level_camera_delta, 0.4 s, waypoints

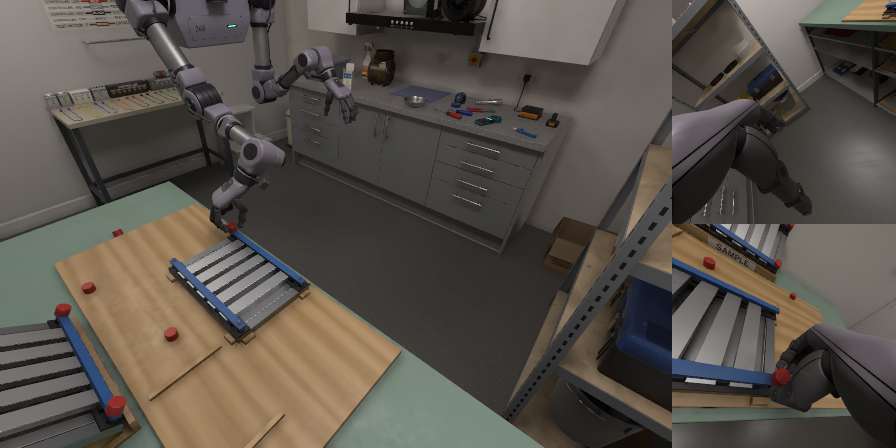R -287 562 746, 1 100 0, -91 1 -42, 26, tips 16 27 124, 22 68 126, 5 68 125, -12 43 56, -28 40 51. L 12 421 1279, 0 100 0, -75 0 66, 96, tips 15 12 123, 26 -105 124, 5 -106 125, -16 -106 122, -40 -102 103. Base. Camera 634, 1 60 80, 100 -2 0

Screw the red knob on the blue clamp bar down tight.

R500500500499398501506t499496500i500503499m500503500r500498508l501498507 L500500499500500500500t500500500 B501500500
